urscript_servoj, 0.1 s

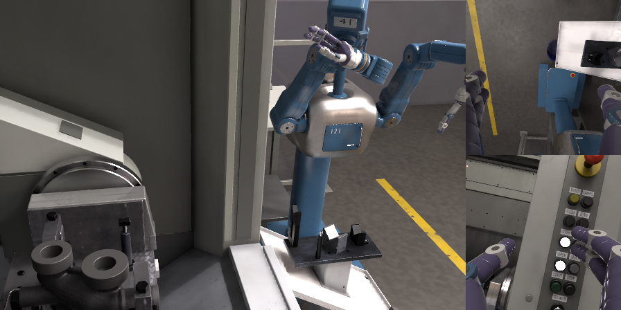R joints 162 -15 66 80 88 -20, 556 -314 1455, 10 -91 41, -97 1 26, 66, tips 0 -42 146, 12 41 147, -12 41 147. L joints 158 0 57 0 -100 90, 548 225 1161, 0 0 -100, 0 -100 0, 126, tips 0 75 145, 12 -74 147, -12 -74 147. Torso joints 564. Camera 1815 -826 1776, -87 20 -45, 21 98 3
servoj([2.8245, -0.2597, 1.1546, 1.3931, 1.5409, -0.3458]) # right
rq_move(121) # right
set_thumb([0.000, -0.042, 0.146]) # right
set_index([0.012, 0.041, 0.147]) # right
set_middle([-0.012, 0.041, 0.147]) # right
servoj([2.7648, 0.0001, 0.9998, 0.0000, -1.7493, 1.5707]) # left
rq_move(0) # left
set_thumb([0.000, 0.075, 0.145]) # left
set_index([0.012, -0.074, 0.147]) # left
set_middle([-0.012, -0.074, 0.147]) # left
set_torso([0.564])

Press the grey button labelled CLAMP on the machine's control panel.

halt
